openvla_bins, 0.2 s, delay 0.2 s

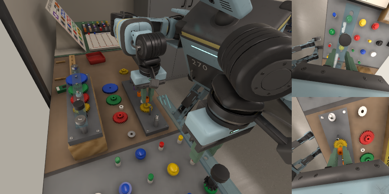R 4 6 572, -5 75 67, -92 22 -31, 16. L 118 115 310, -5 75 66, -93 21 -31, 29. Base. Camera 458, 5 -75 -66

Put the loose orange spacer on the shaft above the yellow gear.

128 131 130 128 128 128 17 128 128 128 128 128 128 41 128 128 128
